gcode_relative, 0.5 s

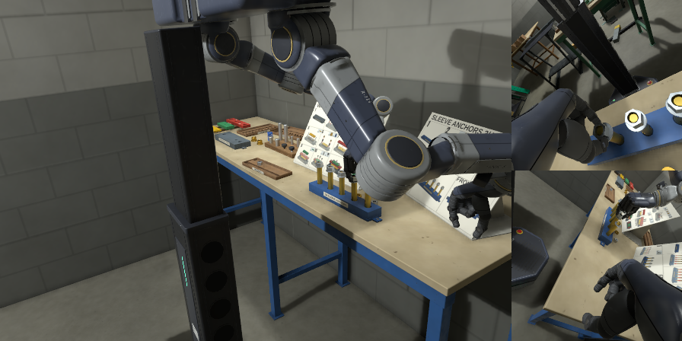R 376 -406 143, 0 0 -100, 14 99 0, 23, tips 16 20 124, 15 73 125, 7 43 74, -10 41 66, -21 39 60. L 433 17 120, 0 0 -100, 98 18 0, 10, tips 15 -29 124, 15 -63 125, 7 -45 62, -10 -43 56, -22 -42 51. Base. Camera -358 -833 595, 42 83 -35, 87 -48 -8

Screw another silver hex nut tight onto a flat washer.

T1 G91 G1 X0.0 Y0.0 Z0.0 A0.0 B0.0 C0.0 S23.1
T2 G91 G1 X0.0 Y0.0 Z0.0 A0.0 B0.0 C0.0 S23.6
T2 M100 (thumb) -0.4 14.8 1.1
T2 M100 (index) -0.1 -16.3 1.0
T2 M100 (middle) 0.0 1.0 5.1
T2 M100 (ring) 0.4 1.6 2.2
T2 M100 (little) -0.4 1.0 1.1
